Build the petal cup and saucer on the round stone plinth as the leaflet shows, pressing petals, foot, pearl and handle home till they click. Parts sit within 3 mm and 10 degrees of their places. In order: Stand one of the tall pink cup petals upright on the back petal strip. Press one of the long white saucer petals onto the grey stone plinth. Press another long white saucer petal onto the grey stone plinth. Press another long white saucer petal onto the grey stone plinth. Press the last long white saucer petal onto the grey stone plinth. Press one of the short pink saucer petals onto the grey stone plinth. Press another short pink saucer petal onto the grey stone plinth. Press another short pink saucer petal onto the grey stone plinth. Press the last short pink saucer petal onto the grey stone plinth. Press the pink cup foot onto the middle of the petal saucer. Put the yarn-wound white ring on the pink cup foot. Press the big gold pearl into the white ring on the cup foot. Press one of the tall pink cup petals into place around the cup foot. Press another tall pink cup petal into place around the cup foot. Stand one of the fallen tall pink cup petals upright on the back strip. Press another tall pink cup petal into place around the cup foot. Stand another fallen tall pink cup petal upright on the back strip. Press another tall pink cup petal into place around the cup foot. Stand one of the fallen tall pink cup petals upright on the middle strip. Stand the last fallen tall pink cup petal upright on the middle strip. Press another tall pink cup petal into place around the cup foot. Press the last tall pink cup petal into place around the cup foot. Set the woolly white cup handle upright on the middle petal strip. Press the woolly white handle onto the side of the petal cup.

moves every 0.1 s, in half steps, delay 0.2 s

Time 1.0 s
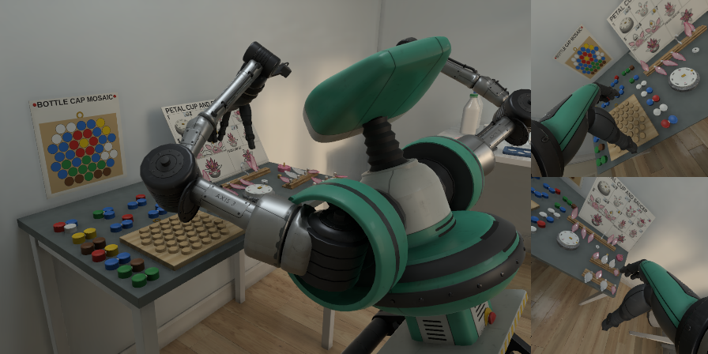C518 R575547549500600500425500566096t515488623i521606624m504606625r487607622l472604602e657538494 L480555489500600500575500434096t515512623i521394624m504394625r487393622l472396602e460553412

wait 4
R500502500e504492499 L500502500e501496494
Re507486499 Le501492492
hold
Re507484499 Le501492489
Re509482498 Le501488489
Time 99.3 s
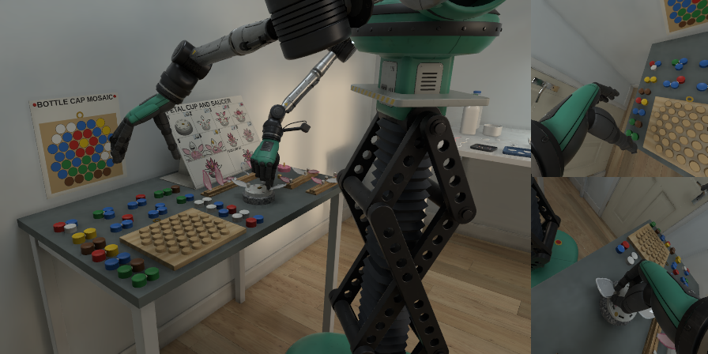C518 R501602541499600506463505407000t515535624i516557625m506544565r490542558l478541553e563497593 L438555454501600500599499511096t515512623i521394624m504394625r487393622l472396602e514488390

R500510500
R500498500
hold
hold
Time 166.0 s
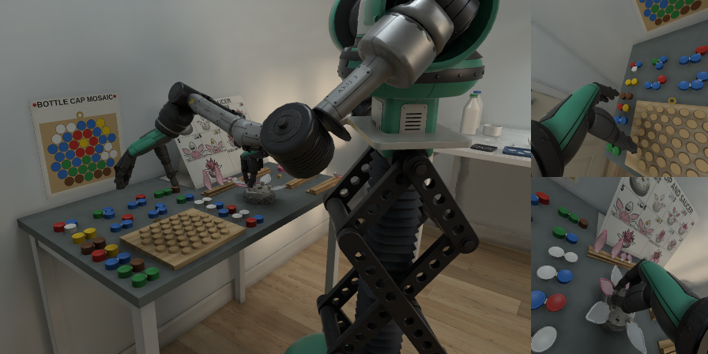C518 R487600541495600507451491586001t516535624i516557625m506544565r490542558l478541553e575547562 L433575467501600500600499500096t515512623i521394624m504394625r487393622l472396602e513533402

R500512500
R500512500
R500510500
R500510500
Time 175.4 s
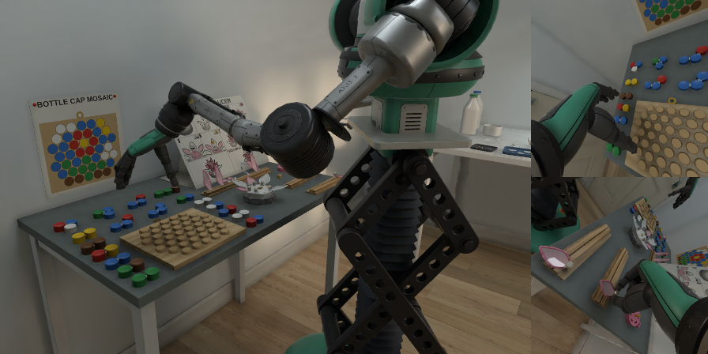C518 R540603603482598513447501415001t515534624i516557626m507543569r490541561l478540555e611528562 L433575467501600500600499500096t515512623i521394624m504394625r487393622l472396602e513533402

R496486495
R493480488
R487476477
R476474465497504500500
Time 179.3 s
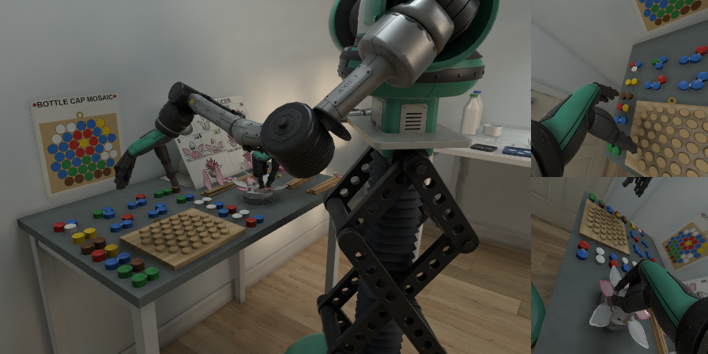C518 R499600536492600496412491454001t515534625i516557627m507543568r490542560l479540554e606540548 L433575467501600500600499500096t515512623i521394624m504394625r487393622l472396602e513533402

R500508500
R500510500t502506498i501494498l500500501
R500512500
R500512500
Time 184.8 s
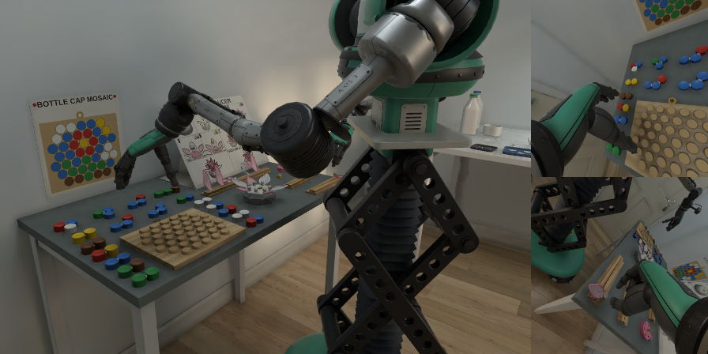C518 R563598591477597503451491414009t515529624i515564625m506543574r490541566l478539559e622523547 L433575467501600500600499500096t515512623i521394624m504394625r487393622l472396602e513533403

R502516499
R503524497503500500500
R502526499501498502500
R500528500501498502500
R501524502
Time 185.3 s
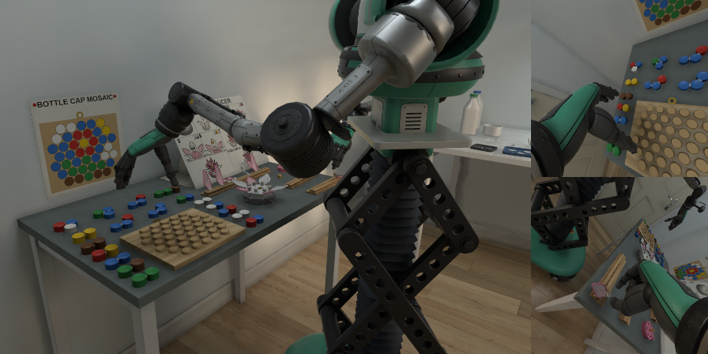C518 R564601590477597504451492413009t515529624i515564625m506543574r490541566l478539559e622525546 L433575467501600500600499500096t515512623i521394624m504394625r487393622l472396602e513533403

R500518500
R500512500
hold
hold
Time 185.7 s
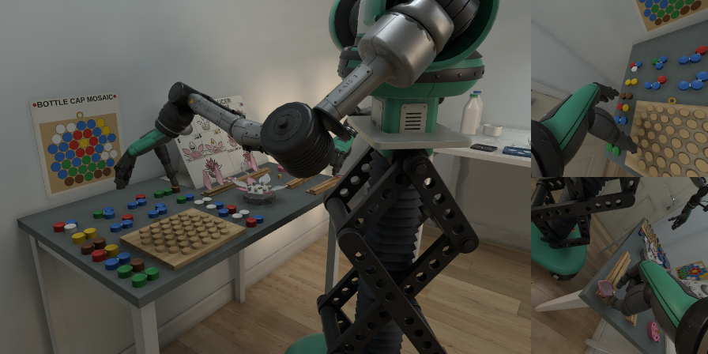C518 R564606591476597504451492413009t515529624i515564625m506543574r490541566l478539559e620527547 L433575467501600500600499500096t515512623i521394624m504394625r487393622l472396602e513533403

hold
Rt500505500i501495500
hold
Ri500495500
Rt500504500i500495500
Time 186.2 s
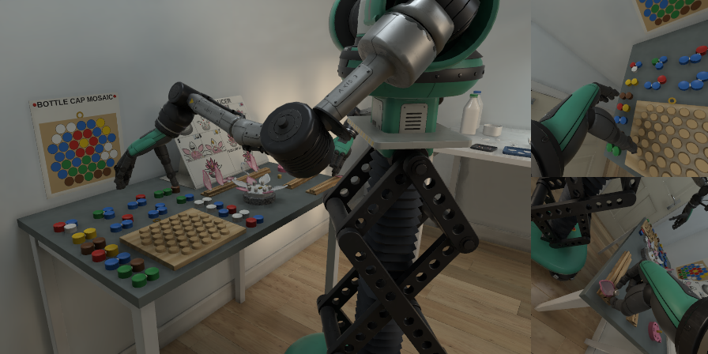C518 R564606591476597505451492413006t515531624i516563626m506543574r490541566l478539559e620527547 L433575467501600500600499500096t515512623i521394624m504394625r487393622l472396602e513533403

Rt499504500i500495500
Rt499502500
R500498500t500504498i501496498m500500499l501500499
R500494500t501505498i501495498m500500497r500500497l501500498
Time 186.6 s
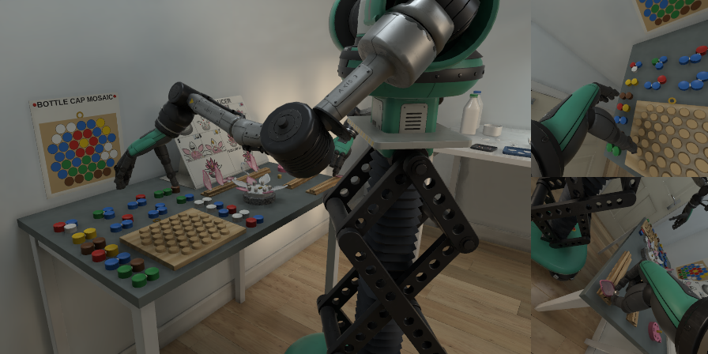C518 R564606591476597504451492413001t515535625i516558626m506543574r490541566l478539559e620527547 L433575467501600500600499500096t515512623i521394624m504394625r487393622l472396602e513533403

R500488500t501508498i501493498l501500497
R500484500m501500497r500500497
R500484500m501500497r500500497l500500498
R500490500m500500497l500500498
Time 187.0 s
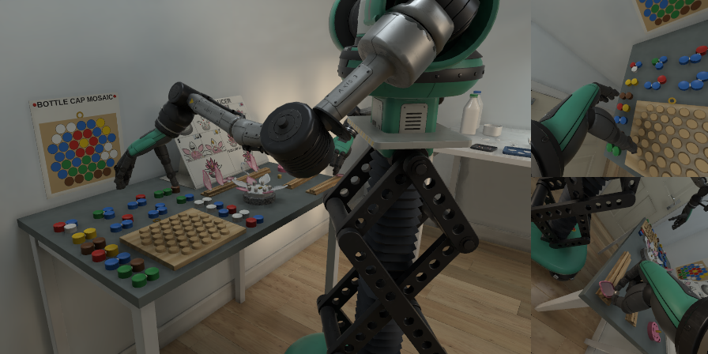C518 R564604591477597504451492413000t515535624i516558626m506543571r490540563l479539557e621526546 L433575467501600500600499500096t515512623i521394624m504394625r487393622l472396602e513533403

R500494500
Rm500500498r500501498l500501498
hold
hold
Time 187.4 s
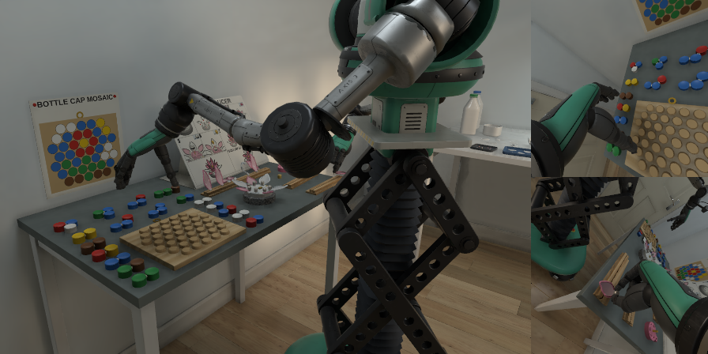C518 R564603591477597505451492413000t515536625i516558626m506543569r490540561l479540555e621525546 L433575467501600500600499500096t515512623i521394624m504394625r487393622l472396602e513533403

R499494498
R497486497
R491480492
R481478487
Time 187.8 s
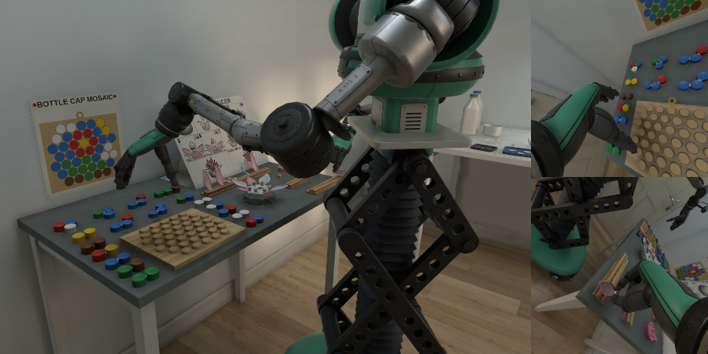C518 R564602590476597505451492413000t515536625i516558626m507544568r490541559l478540554e622525546 L433575467501600500600499500096t515512623i521394624m504394625r487393622l472396602e513533403

R468476477499492498500
R457474470499484496500
R444474463499476496500
R434476458499470493500e477522522
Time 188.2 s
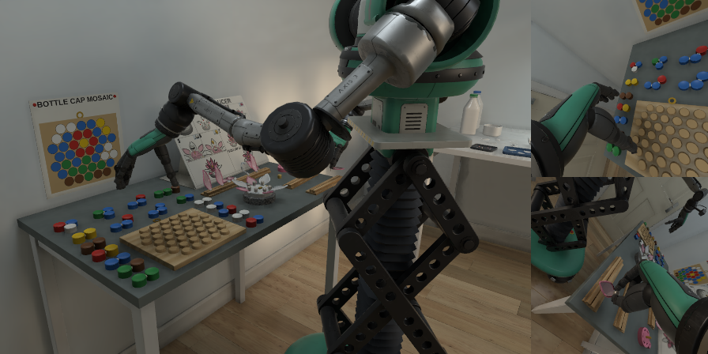C518 R558597586478597503456493411000t515536625i516558626m507544568r490541559l478540554e622524546 L433575467501600500600499500096t515512623i521394624m504394625r487393622l472396602e513533403

R422478450498462491500e466528534
R416478445500458490500t502506498e457524551
R412480440501454489500
R411484439501452489500
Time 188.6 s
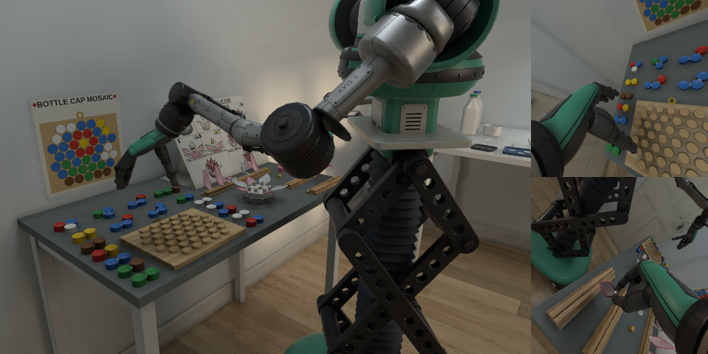C518 R543593576484599498479495402000t515536625i516558626m507544568r490541559l478540554e616528554 L433575467501600500600499500096t515512623i521394624m504394625r487393622l472396602e513533403

R411486439501452489500e421508586
R411490439504452489500e406506588
R412494440504454489500
R412498440504456492500
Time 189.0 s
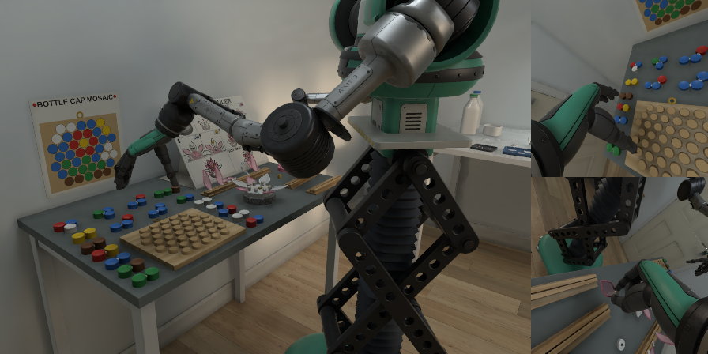C518 R525590563493600496513497401000t516535624i516557626m507544568r490541559l478540554e600530570 L433575467501600500600499500096t515512623i521394624m504394625r487393622l472396602e513533403

R419502445505462493500
R431508451503470495500
R445516462502478496500
R461522472502486499500
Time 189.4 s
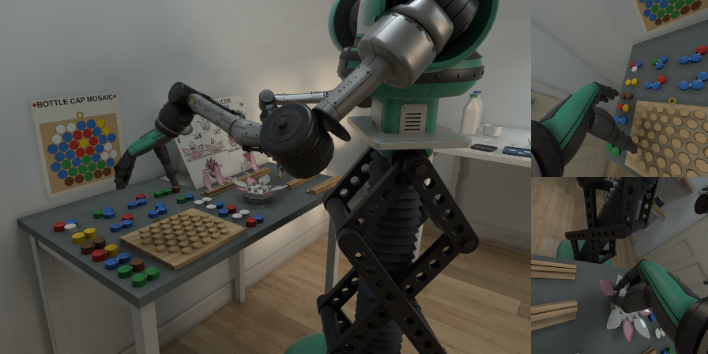C518 R507591551501600499541499409000t516535624i516557626m507544568r490541559l478540554e577533579 L433575467501600500600499500096t515512623i521394624m504394625r487393622l472396602e512533402

R480526485
R492524494
R499518498
R500510500
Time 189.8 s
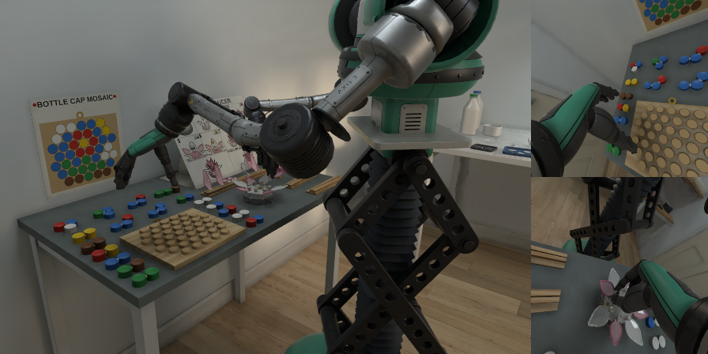C518 R504596548502600500545499411000t516535624i516557626m507544568r490541559l478540554e569536577 L433575467501600500600499500096t515512623i521394624m504394625r487393622l472396602e512533402

hold
hold
hold
R500502500497498503500t500508498i501492497m500501499
R496504501494494505500t501508498m500501498r500501499l500500499
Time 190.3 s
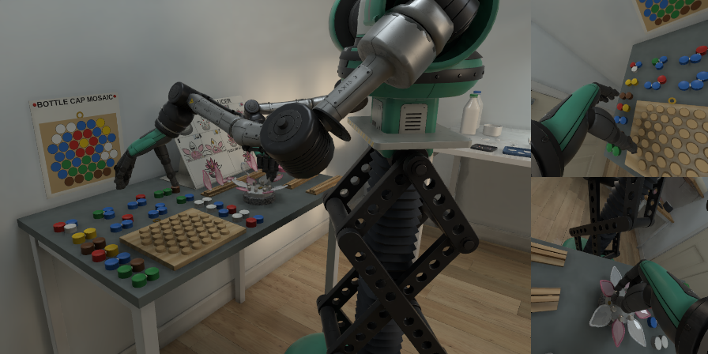C518 R503597548501600500545499411000t516535624i516557626m507544568r490541559l478540554e569536577 L433575467501600500600499500096t515512623i521394624m504394625r487393622l472396602e513533402

R494506499494494505500
R497508500497496503500m500500498r500501498l500501499
R500510500i501492498
R500508500
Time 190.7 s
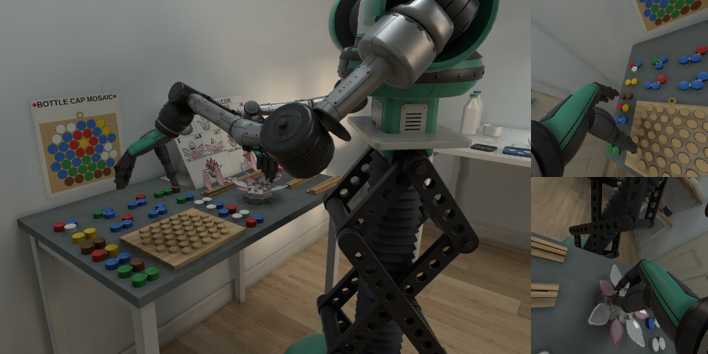C518 R503598548498600496548498412000t516535624i516557626m507545566r490542558l478541553e569537577 L433575467501600500600499500096t515512623i521394624m504394625r487393622l472396602e513533402

R500508500
R500508500
R500510500
R500512500
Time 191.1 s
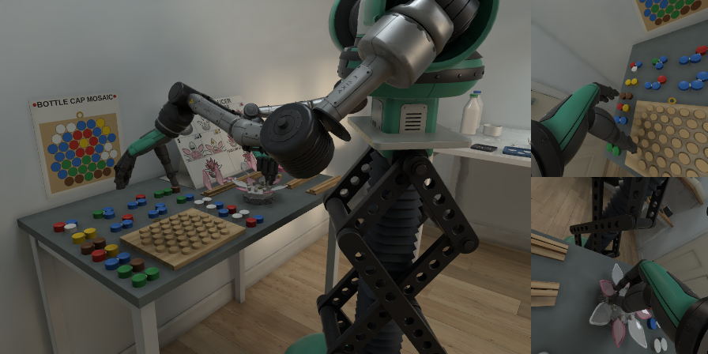C518 R503600548498600496548498412000t516536624i516557626m507544565r490542557l478541553e568537576 L433575467501600500600499500096t515512623i521394624m504394625r487393622l472396602e513533402

R502512499
R502512499
R500500500
hold
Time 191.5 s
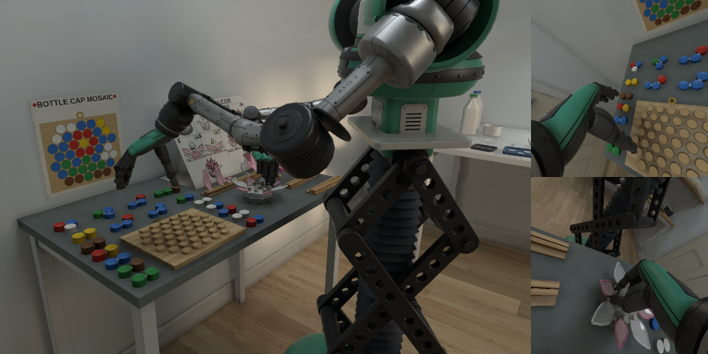C518 R503602548498600496548498412000t516536624i516557626m507544565r490542557l478541553e568537576 L433575467501600500600499500096t515512623i521394624m504394625r487393622l472396602e512533402

hold
hold
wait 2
Rt500507498
Rt500503499i501496499
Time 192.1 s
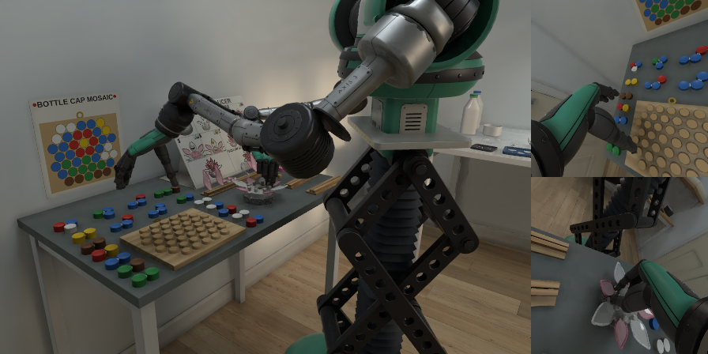C518 R503602548498600496548498412002t516534625i516558626m507544565r490542557l478541553e568537576 L433575467501600500600499500096t515512623i521394624m504394625r487393622l472396602e513533402

Rt500499500i500501500
R500498500t500499500
Rt500498500i499502500
Rt500498500i499502500
Rt500496500i499504500
Rt500497500
Rt500499500m500499503r500499502l500500502
Rm500499505r500498504l500500503
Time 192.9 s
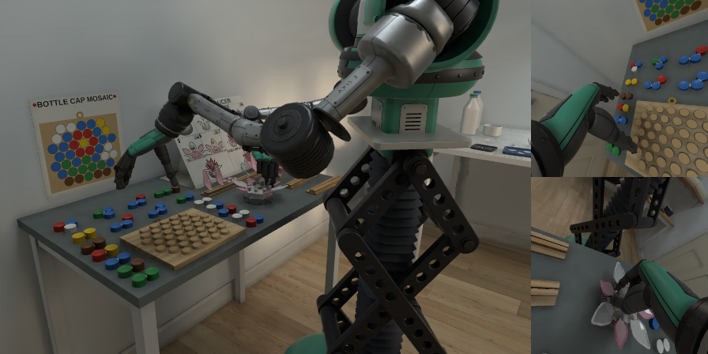C518 R503601548498600496548498412007t516531625i515562626m507544565r490542557l478541553e568537576 L433575467501600500600499500096t515512623i521394624m504394625r487393622l472396602e512533402

Ri500500499m500500504r500497504l501498505
Rt499501500m499501504r500498504l500499503
Rm499501503r500499503
Rl500500502
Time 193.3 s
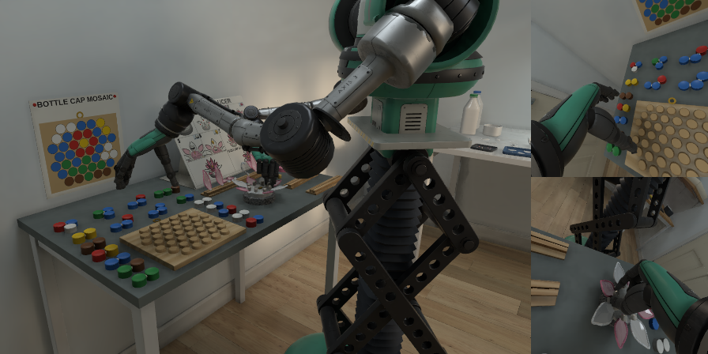C518 R503601548498600496548498412007t515531625i515562625m506544570r490539562l478540557e568537576 L433575467501600500600499500096t515512623i521394624m504394625r487393622l472396602e512533402

Rm500500502r500500502
Rm500500502r500501502l501499502
hold
Rt500499500i500501500
R500494500t500498500
R500488500m500499501
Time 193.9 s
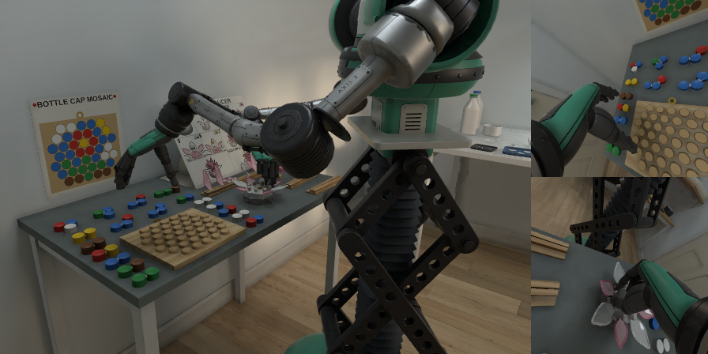C518 R503601548498600496548498412007t515532625i515563625m506544573r490540566l479539559e568537576 L433575467501600500600499500096t515512623i521394624m504394625r487393622l472396602e513533402

R501478504
R503470510
R506470526500506500500t500494500i500506500
R510474546500516500500t500489500i500512500
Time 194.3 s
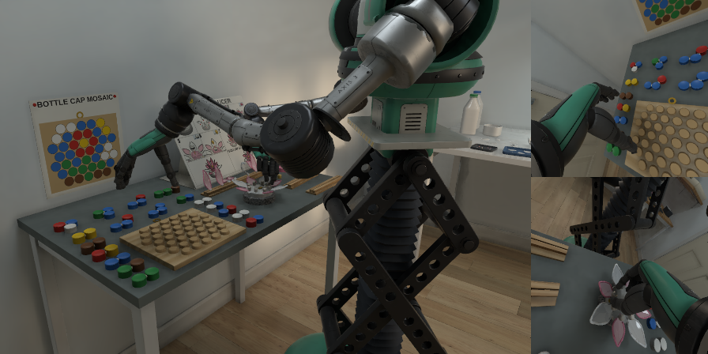C518 R503597550498600496548498412009t515530625i515563625m506543574r490540566l479539559e569536577 L433575467501600500600499500096t515512623i521394624m504394625r487393622l472396602e513533402

R515480565500530500500t500484500i500517500
R518484578502544499500t500482500i499518500
R520490587502556499500
R522494593502562499500
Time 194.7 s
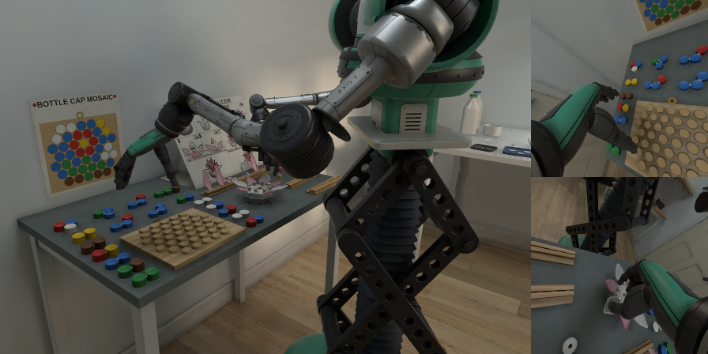C518 R505593561498600497530498405031t515515625i515580625m506543574r490540566l479539559e576532580 L433575467501600500600499500096t515512623i521394624m504394625r487393622l472396602e513533402

R522496593502566499500i500502500
R521498592503566497500
R520502590503566497500
R520504590502566499500
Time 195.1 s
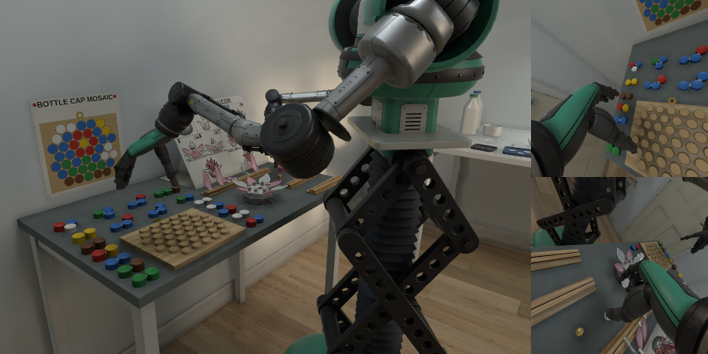C518 R510592580498600498485498401042t515507625i515586625m506543574r490540566l479539559e587531578 L433575467501600500600499500096t515512623i521394624m504394625r487393622l472396602e513533402

R520508593502568499500
R521510594502568499500
R520512590502562499500
R519516586502556499500
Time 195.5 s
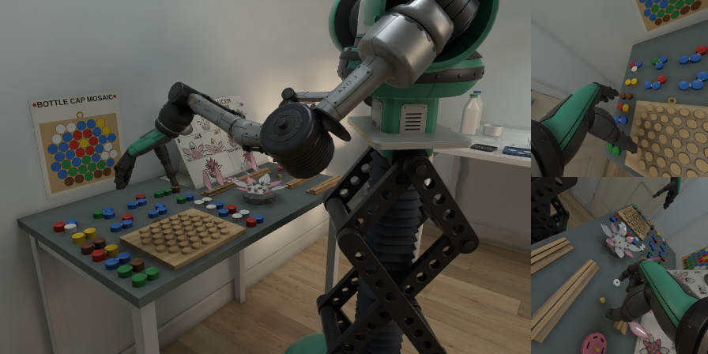C518 R515594602499600499436499423042t515507625i515586625m506543574r490540566l479539559e592532574 L433575467501600500600499500096t515512623i521394624m504394625r487393622l472396602e513533402

R516520573502548499500
R513522559503538497500
R509522542502524499500
R506520529503512500500
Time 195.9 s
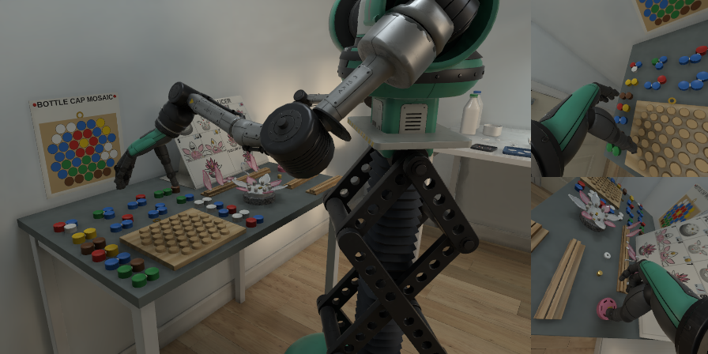C518 R518598616500600500416500446042t515507625i515586625m506543574r490540566l479539559e592534572 L433575467501600500600499500096t515512623i521394624m504394625r487393622l472396602e513533402

R501514517503506500500
R501510507
hold
hold
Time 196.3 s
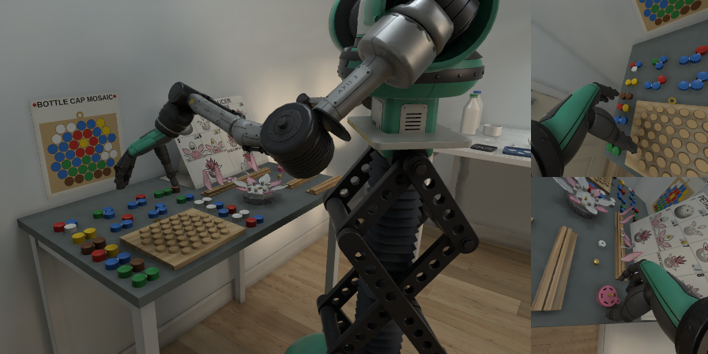C518 R518601619500600500413500450042t515507625i515586625m506543574r490540566l479539559e590534573 L433575467501600500600499500096t515512623i521394624m504394625r487393622l472396602e513533402

hold
R500510500500498500500
R500518500
R500526500500498500500
R499530498
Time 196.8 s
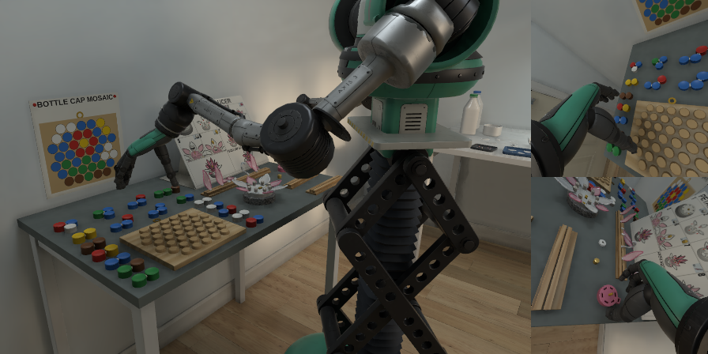C518 R519602619500600500414500449042t515507625i515586625m506543574r490540566l479539559e589535573 L433575467501600500600499500096t515512623i521394624m504394625r487393622l472396602e513533402

R502530499
R502526499
R500520500
R500514500
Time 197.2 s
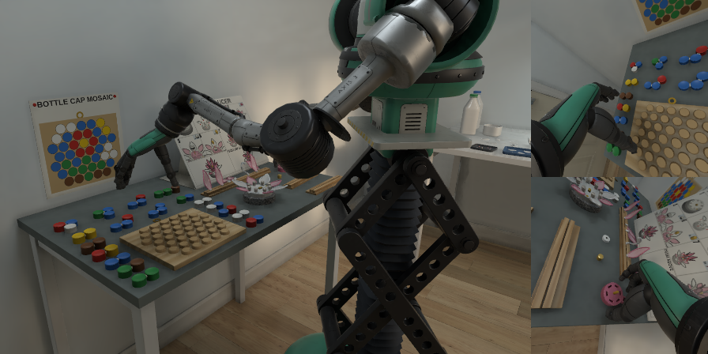C518 R518608619500600500414500449042t515507625i515586625m506543574r490540566l479539559e587536572 L433575467501600500600499500096t515512623i521394624m504394625r487393622l472396602e512533402

hold
hold
hold
Rt500504500i500495500
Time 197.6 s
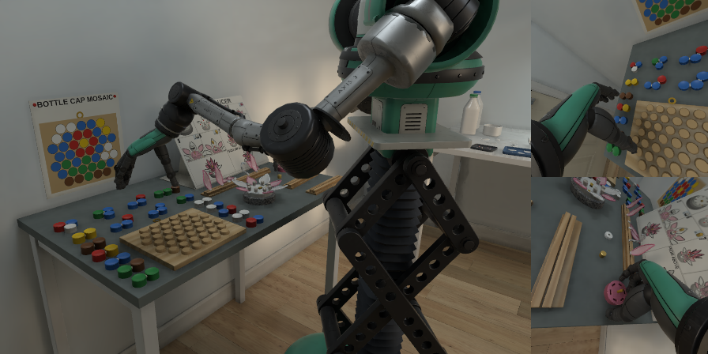C518 R518610619500600500414500449042t515507625i515586625m506543574r490540566l479539559e586537572 L433575467501600500600499500096t515512623i521394624m504394625r487393622l472396602e513533402

hold
hold
Rt500503500i500495500
Ri500495500
Rt500503500i500495500
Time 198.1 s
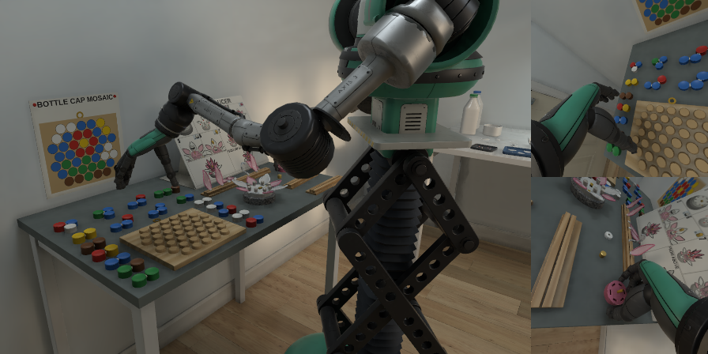C518 R518610619500600500414500449037t515511625i515581625m506543574r490540566l479539559e586537572 L433575467501600500600499500096t515512623i521394624m504394625r487393622l472396602e513533402

Rt500503500i500495500
Rt500503500i500495500
Rt500504500i500494500
Ri501495499
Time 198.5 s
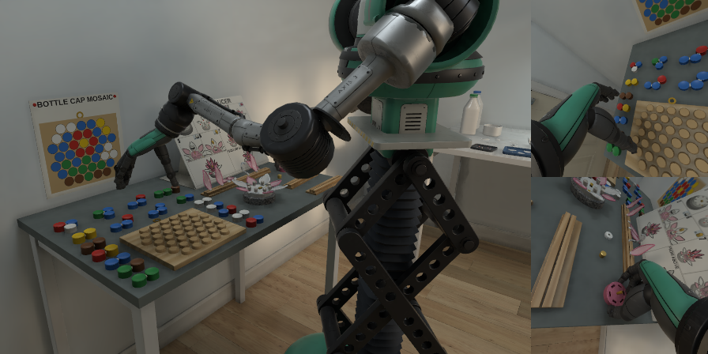C518 R518610619500600500414500449030t515514625i515575626m506543574r490540566l479539559e586537572 L433575467501600500600499500096t515512623i521394624m504394625r487393622l472396602e513533402

Rt501512498i501488498m500500497r500500498l500500498
Rt501520496i502482495r500500497
R500498500t502521496i502481496m500500497l501500497
R500492500t502522496i503479495m500500497r500500497
R500486500m500500497r500500497l501501498
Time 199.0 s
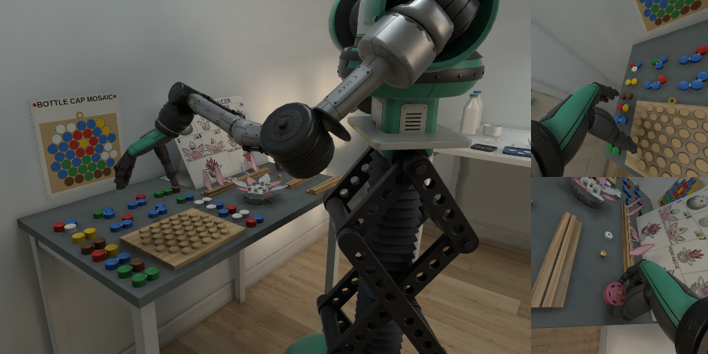C518 R518610619500600500414500449028t515515624i515574625m506543572r490540563l479539558e586537572 L433575467501600500600499500096t515512623i521394624m504394625r487393622l472396602e513533402

R500484500t501521496m500500497l500500498
R500486500m500500497r500500497l500500498
R500490500m500500497l500500498
R502494499
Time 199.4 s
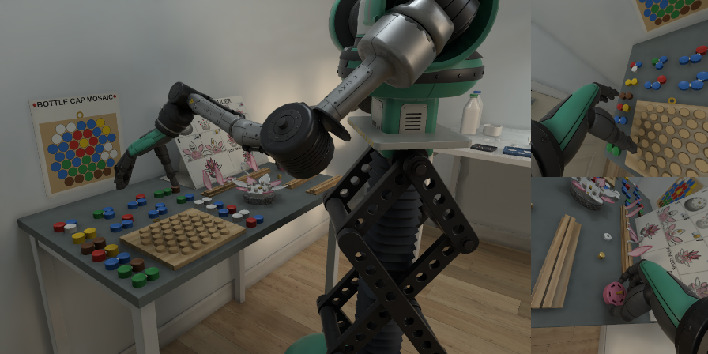C518 R518608619500600500414500449028t515515624i516574625m506543568r491540561l479540555e587536572 L433575467501600500600499500096t515512623i521394624m504394625r487393622l472396602e513533402

Rt502521496m500500497r499501498l500501498
hold
hold
R499492498m500501499r500501499l500501499
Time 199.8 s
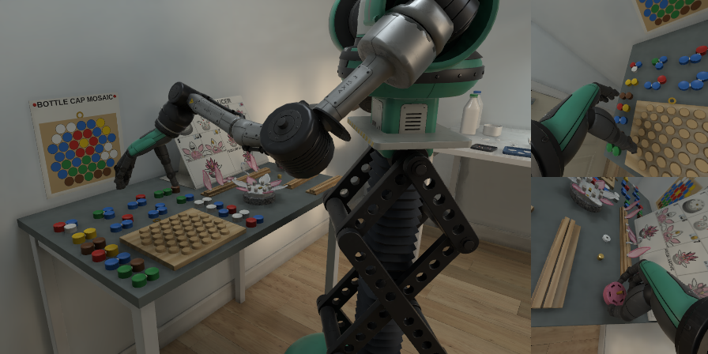C518 R519607619500600500414500449028t515516624i516574625m506543565r490540558l479540553e588536572 L433575467501600500600499500096t515512623i521394624m504394625r487393622l472396602e513533402

R498484494
R494478487
R492476475500502500500m500501499r500501499l500501499
R487474462500510500500
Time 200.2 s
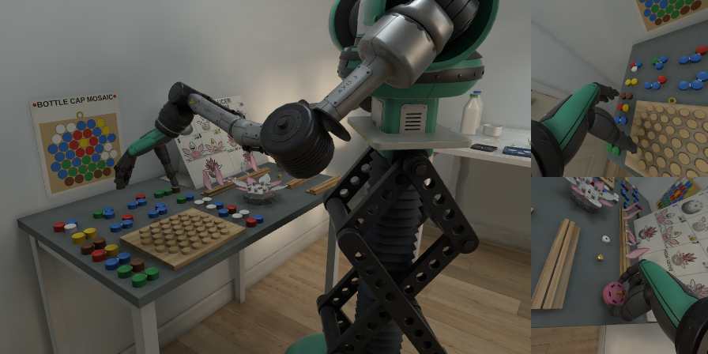C518 R518605618500600500414500449028t515516624i516574625m506544563r490541557l478541552e589535572 L433575467501600500600499500096t515512623i521394624m504394625r487393622l472396602e512533402

R484474449500520503500
R478474433500528503500
R475474419501536502500
R469472406501546502500
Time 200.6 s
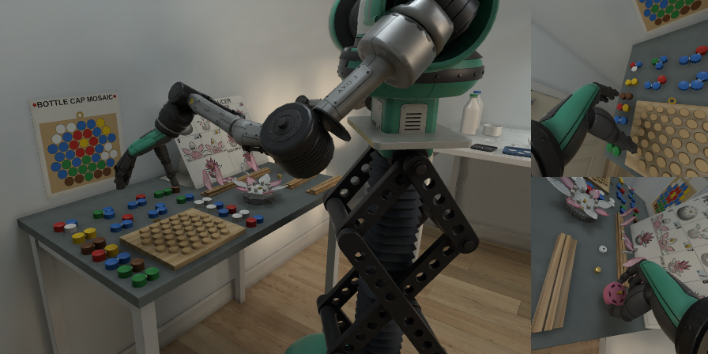C518 R516600610500600501410500457029t515516624i516574625m506545563r490542556l478542551e596537565 L433575467501600500600499500096t515512623i521394624m504394625r487393622l472396602e512533402

R464472397500552503500
R463474393500556503500e531518415
R462476391501558502500e527510426
R462480391501558502500e519508435
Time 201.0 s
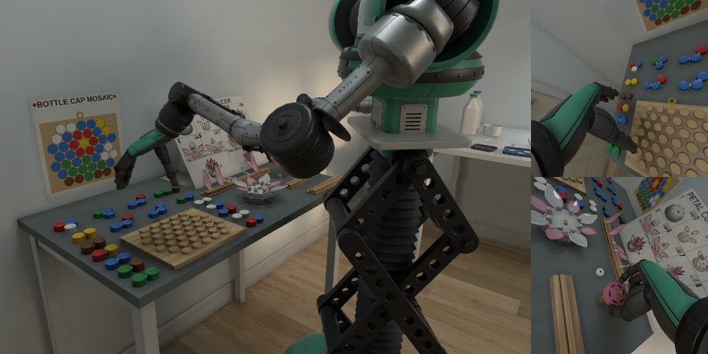C518 R509594588500600502400500493029t515516624i516574625m506545562r490542556l478542551e604541549 L433575467501600500600499500096t515512623i521394624m504394625r487393622l472396602e513533403

R462482391501558502500e505514434
R463486393501558502500e490522431
R463490396501554502500e477526434
R467496403501548502500e471524446
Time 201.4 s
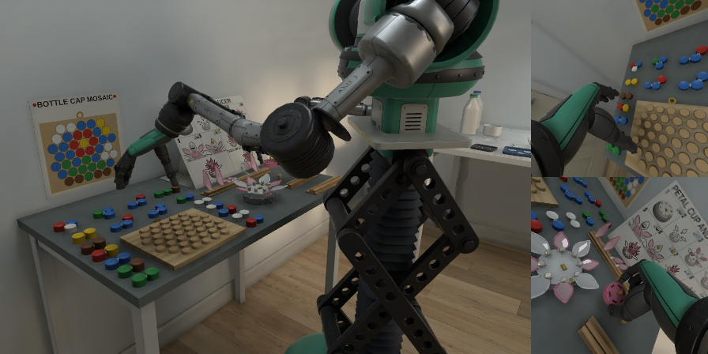C518 R502592568501600503404500529029t515516624i516574625m506545562r490542556l478542551e606543535 L433575467501600500600499500096t515512623i521394624m504394625r487393622l472396602e513533403

R471502415501540502500e468520461
R478512433502528499500e472516482
R482522450502518499500e477512498
R490526472e487506513
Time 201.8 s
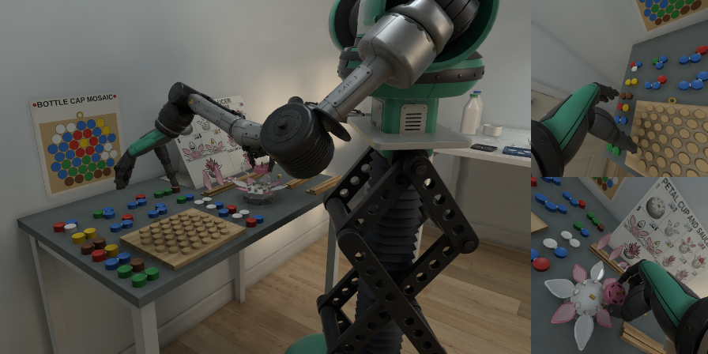C518 R495592548502600504420499559029t515516624i516574625m506545562r490542556l478542551e600548527 L433575467501600500600499500096t515512623i521394624m504394625r487393622l472396602e512533402

R497526490e497502521
R502518499e500500526
R501510502e501500523
Rt503521496r500501500e499498524
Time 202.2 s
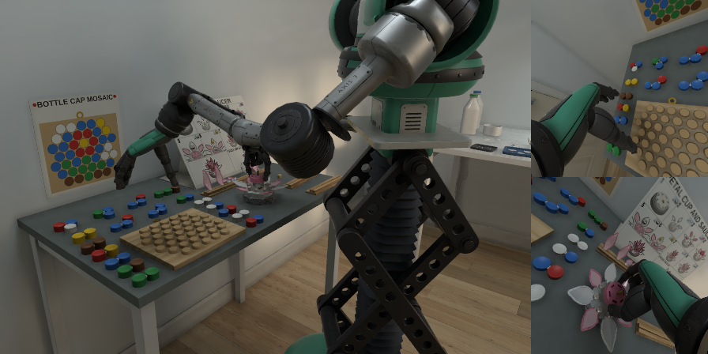C518 R494597544502600505422499562029t515516624i516574625m506545562r490542556l478542551e598548530 L433575467501600500600499500096t515512623i521394624m504394625r487393622l472396602e513533402

Re499498521
R500500500
hold
hold
